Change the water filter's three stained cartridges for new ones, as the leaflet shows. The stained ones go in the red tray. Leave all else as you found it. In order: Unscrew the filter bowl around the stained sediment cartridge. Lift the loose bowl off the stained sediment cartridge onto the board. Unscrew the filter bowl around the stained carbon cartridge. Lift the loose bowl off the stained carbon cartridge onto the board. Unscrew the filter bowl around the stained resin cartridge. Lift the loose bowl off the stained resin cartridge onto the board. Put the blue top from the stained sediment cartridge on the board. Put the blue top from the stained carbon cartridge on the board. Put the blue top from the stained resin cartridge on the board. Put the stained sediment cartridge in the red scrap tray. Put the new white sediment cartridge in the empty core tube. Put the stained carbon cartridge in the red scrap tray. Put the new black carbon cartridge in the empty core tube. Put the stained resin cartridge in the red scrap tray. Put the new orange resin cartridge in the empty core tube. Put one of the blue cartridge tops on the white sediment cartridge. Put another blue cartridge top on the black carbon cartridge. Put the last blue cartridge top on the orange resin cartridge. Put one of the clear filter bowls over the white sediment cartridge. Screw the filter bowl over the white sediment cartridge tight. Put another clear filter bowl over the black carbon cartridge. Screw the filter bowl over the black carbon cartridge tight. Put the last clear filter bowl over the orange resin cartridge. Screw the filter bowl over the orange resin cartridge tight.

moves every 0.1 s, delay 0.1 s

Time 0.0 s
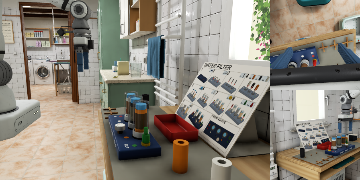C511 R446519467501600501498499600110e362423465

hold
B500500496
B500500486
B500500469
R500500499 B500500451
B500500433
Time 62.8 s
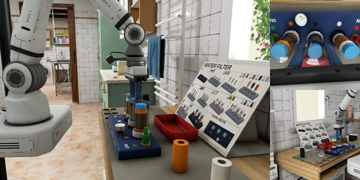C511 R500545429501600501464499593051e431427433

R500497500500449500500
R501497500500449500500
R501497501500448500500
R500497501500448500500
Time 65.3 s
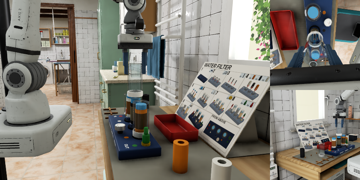C511 R500519427499600501402499479051e416424434

R494482536500510500500
R492487549500513500500
R491491556500514501500
R491493557501515500500
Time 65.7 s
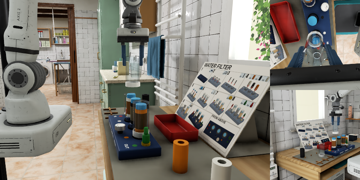C511 R497512444499600500400499495051e412423436

R492494557501515500500
R493496558501515500500
R494498558501515500500
R493499557501515500500
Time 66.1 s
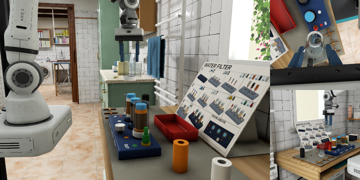C511 R494510469500600501401499517051e412423438

R492502556501514500500
R493507555501514500500
R495520549501515501500
R497534541501515501500
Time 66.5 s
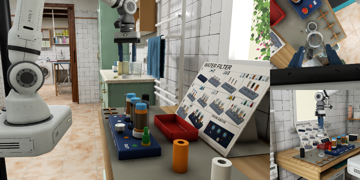C511 R491512492500600501407500537051e417424444

R497546531501515500500
R496553523500515500500
R497557515500515500500
R499557509501514500500
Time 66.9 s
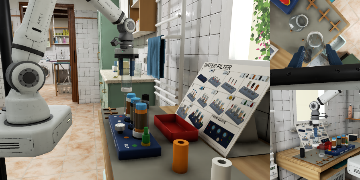C511 R489535505500600501419499559051e429428457

R499552505501511500500
R499545503500508500500
R500533502500505500500
R500520501
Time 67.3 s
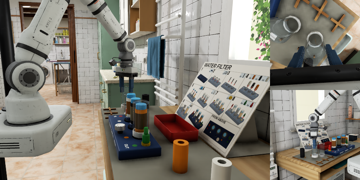C511 R489553507499600501427499569051e436433463

R500508499
hold
hold
R500502499500500500515
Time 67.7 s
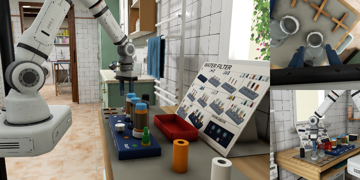C511 R489556508500600502428499569051e438434465

hold
hold
hold
hold
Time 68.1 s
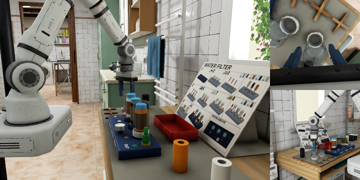C511 R489556507500600502428499569066e438434465

hold
R500499500500501500500
R500493499500507500500
R500485499500515500500
R501479500500519500500
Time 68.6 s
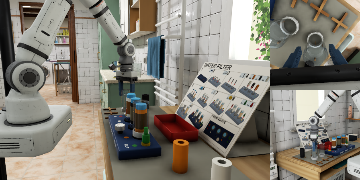C511 R489555507500600502431499572066e438434464

R501477501500519500500
R501479499500519500500
R501482495500519500500
R502485488500519500500
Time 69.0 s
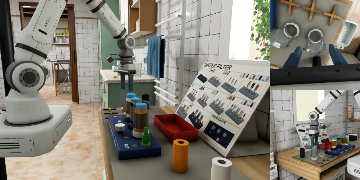C511 R489546507501600502454499589066e434431461

R503487481500518500500
R504489473499518501500
R505491467500519501500
R505494466500519500500
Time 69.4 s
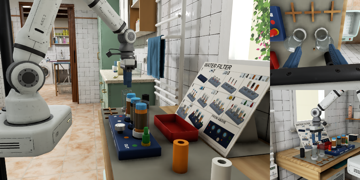C511 R491540500501600501480499598066e430429455

R504495466499519500500
R504496467499519500500
R505496466500519500500
R505495466500519500500
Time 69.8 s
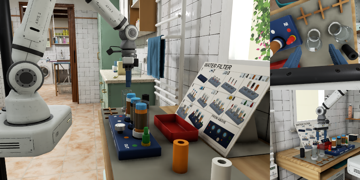C511 R493538484501600501512499599066e427426447

R504495466499519500500
R505496467499518500500
R506496467499518500500
R506496466500519500500
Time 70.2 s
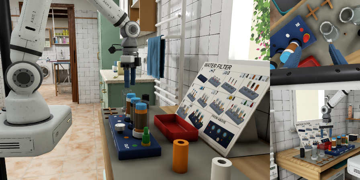C511 R495536471501600501536499593066e425425444

R506496466500519500500
R505495465499519500500
R505495465499519500500
R505495466499519500500
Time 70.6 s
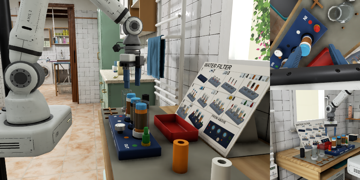C511 R498535457501600501560499580066e423425440

R505496467499519500500
R505497468500519500500
R505498468500519500500
R505498467499518500500
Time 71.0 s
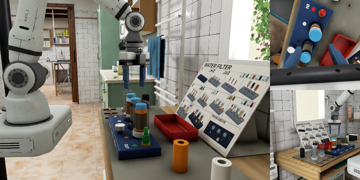C511 R501533443501600500580499559066e423425436

R504498466499518500500
R504497466499519500500
R505496467499519500500
R505496468500519500500
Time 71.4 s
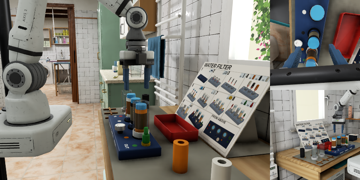C511 R503532428501600500594500535066e424425433

R505498468500519500500
R505502470499519500500
R505505474499519500500
R503507482499519500500
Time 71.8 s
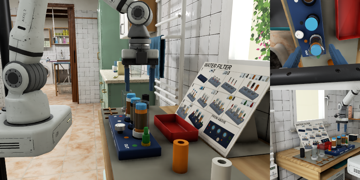C511 R506531414500600499600500507066e427426430

R501508489500517500500
R500505496500510499500
hold
R499500500499501500500
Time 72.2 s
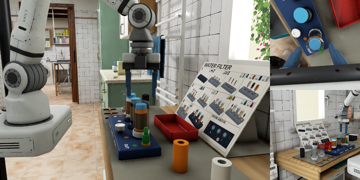C511 R507534409501600499599499484066e430427428

hold
hold
R500512500
R500524500
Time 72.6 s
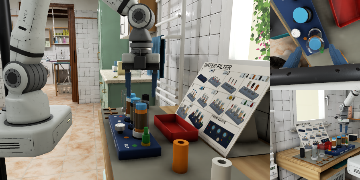C511 R507534409500600499599499483066e430427428

R500530500
R498526499
R498516500
hold
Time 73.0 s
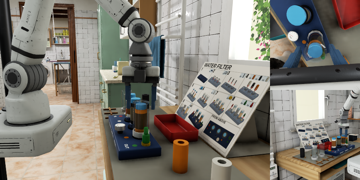C511 R506545409500600499599500483066e436429426

R500500500
R499499500500500500474
hold
R500500500
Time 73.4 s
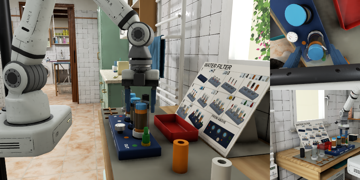C511 R506547409500600499599499483066e437429426

hold
hold
hold
hold
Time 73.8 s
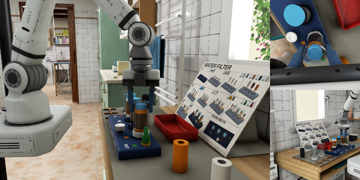C511 R507547409500600499599499483051e437429426

hold
R499500500501477500500
R499499500501454500500
R499499500500444500500
R499500500500443500500
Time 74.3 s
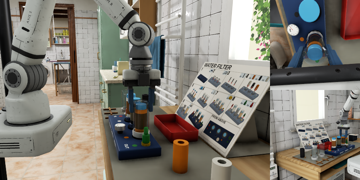C511 R506547409501600499597499526051e437429426

R500500500500443500500
R500500499500443500500
R500500499500443500500
R500500499500444500500
